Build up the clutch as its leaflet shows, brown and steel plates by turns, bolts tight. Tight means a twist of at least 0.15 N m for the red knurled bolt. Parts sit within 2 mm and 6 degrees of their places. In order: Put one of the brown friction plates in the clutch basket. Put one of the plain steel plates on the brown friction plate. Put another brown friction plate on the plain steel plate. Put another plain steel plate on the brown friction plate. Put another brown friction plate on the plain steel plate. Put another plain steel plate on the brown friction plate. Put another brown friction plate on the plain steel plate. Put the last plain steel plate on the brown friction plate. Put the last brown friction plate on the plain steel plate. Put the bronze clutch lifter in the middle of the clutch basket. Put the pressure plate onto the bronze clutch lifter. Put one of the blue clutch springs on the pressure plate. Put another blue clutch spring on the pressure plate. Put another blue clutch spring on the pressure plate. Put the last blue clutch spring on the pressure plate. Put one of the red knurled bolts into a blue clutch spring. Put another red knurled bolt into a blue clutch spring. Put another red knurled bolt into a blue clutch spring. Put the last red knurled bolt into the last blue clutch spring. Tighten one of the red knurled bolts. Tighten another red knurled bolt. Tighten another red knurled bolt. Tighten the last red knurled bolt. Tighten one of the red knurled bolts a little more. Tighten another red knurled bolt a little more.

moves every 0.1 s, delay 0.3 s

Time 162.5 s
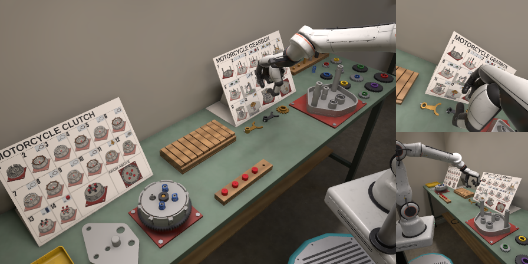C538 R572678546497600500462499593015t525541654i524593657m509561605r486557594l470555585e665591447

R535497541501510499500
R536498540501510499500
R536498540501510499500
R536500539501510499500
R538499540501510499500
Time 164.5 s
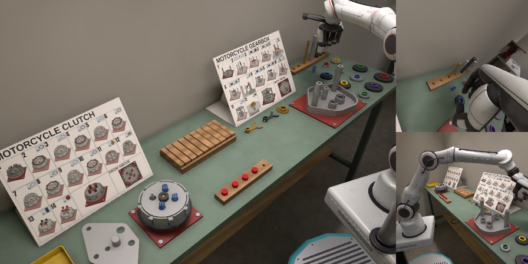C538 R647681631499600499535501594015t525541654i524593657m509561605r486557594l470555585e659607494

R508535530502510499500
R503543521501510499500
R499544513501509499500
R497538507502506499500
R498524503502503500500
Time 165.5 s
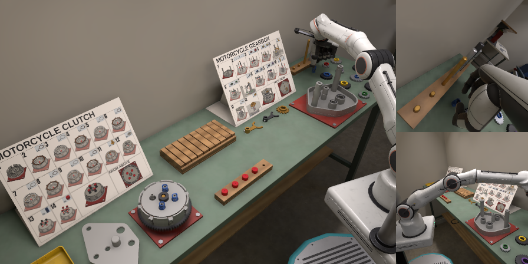C538 R655710655500600500559500581015t525541654i524593657m509561605r486557594l470555585e656640522

hold
hold
R499499497
hold
R500499498
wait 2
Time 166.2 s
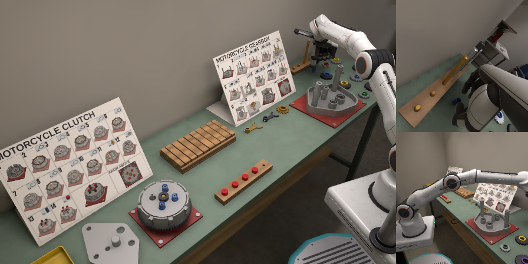C538 R655710654500600500559500581015t525541654i524593657m509561605r486557594l470555585e656639522

R500509499
R500518499
R500517499
R500507499
hold
R500499499
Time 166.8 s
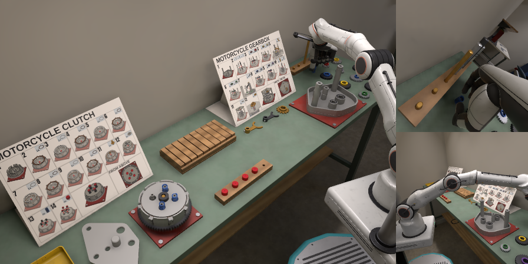C538 R655716654500600500559500581015t525541654i524593657m509561605r486557594l470555585e656640522

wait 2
Rt499502500i500497500
Rt500504500i501495500
Ri501495500
Rt500503501i500495500
Ri500495500
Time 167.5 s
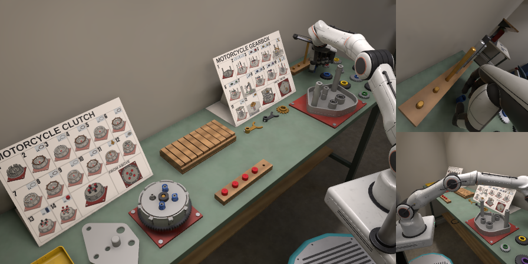C538 R655717654500600500559500581013t524542654i525591657m509561605r486557594l470555585e656640522

Rt500502500i501495500
Rt500503500i501495500
Rt500504500i500495500
R501497499t500500499i500499499
R500487496t500503498i500497498m500500498r500500498l500501498
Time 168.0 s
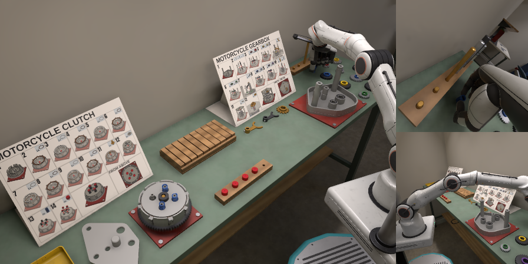C538 R655717654500600500559500581006t524546655i526584657m509561605r486557594l470555585e656640522

R498475491500498500500t501505497i501494496m500499495r500500496l501500496
R495462484500496500500t501507497i501493496r500500496l501500496
R492455478500495500500t501508497i502493497m500500495r500500496l501501496
R486456471500495500500m500500495r500500496l501501496
R480463465500494500500m500500496r500500496
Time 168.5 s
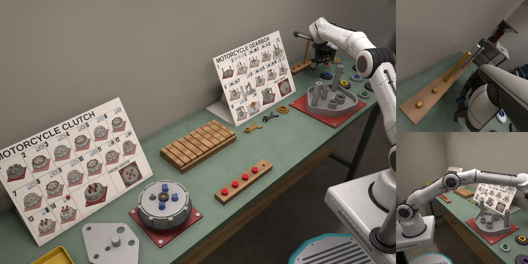C538 R654710652500600501557500582002t525548654i526581656m509561602r486557591l470556582e656633518

R476471460500494500500t500506498m500500496r500501496l500501497
R473476456500494500500i500493497m500500496r499501496l500501497
R474481455499495500500m500500496r499501496l500501497
R475484456499495500500m500501497r499501497l500501497
R473486456499494500500
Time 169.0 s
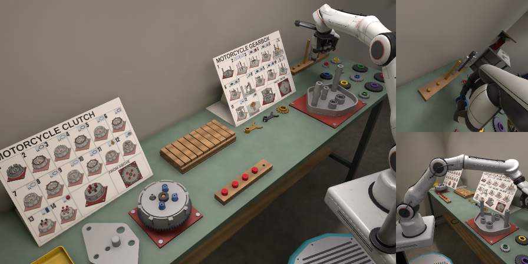C538 R645691637500600502549498587002t525549654i527581656m509561595r487557586l470557577e656615503

R471488455499494500500m500502498r500502498l500501498
R469492454498495500500
R467494454498495500500
R467497457499494500500m500501499r499502499
R467498457499494501500
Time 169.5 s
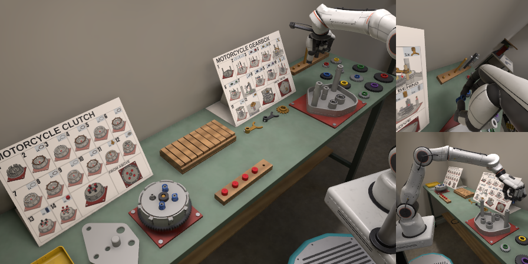C538 R629682611500600504539497592003t524549654i526581657m509563590r486559580l469559572e656599478

R465499457499495501500
R463499456499495500500
R464499457499494500500
R466498458498494500500
R468497459498494500500
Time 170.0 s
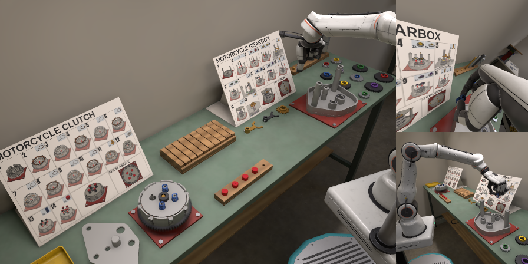C538 R612681590500600504530496595003t524549654i526581657m509564589r485561579l469559572e656594465

R468496459499494501500
R467496458499494501500
R467496457499495500500
R467497457499495500500
R467498456499494501500
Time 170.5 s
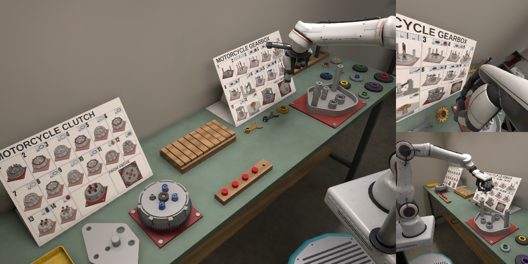C538 R591680565500600505519495598003t524549654i526581657m509564589r485561579l469559572e659592453

R466499458499494501500
R466501460499494500500
R466501460499494500500
R465499458499494501500
R466497459499495501500
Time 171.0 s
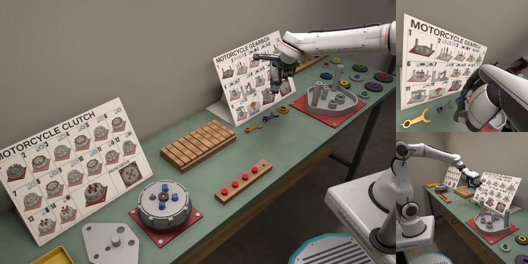C538 R573679542499600506509494599003t524549654i526581657m509564589r485561579l469559572e659592449

R468498462498495500500
R474502470498495500500
R481507478
R491507488499498501500
R497505496
